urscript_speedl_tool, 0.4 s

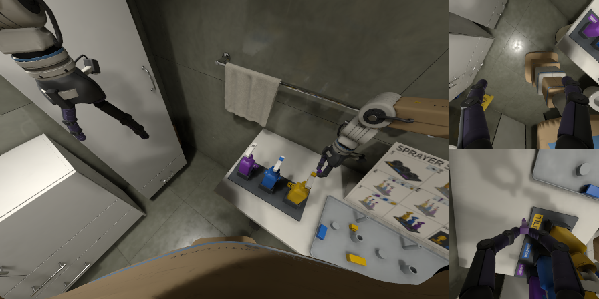R 392 546 309, 0 100 0, -39 0 -92, 11, tips 0 -14 146, 0 14 146. L -268 261 242, 0 100 0, 100 0 3, 126, tips 0 75 146, 0 -74 147. Base. Camera 687, 0 79 61, 100 0 0

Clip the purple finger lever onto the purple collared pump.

speedl(in_tool([-0.014, -0.004, -0.022, 0.00, 0.00, -0.07]), a=5) # right
rq_move(255) # right
set_thumb([0.000, 0.000, 0.000]) # right
set_index([0.000, 0.000, 0.000]) # right
speedl(in_tool([0.001, 0.001, 0.000, 0.00, 0.00, 0.00]), a=5) # left
rq_move(0) # left
set_thumb([0.000, 0.000, 0.000]) # left
set_index([0.000, 0.000, 0.000]) # left
set_base([0.000, 0.000, -0.002])
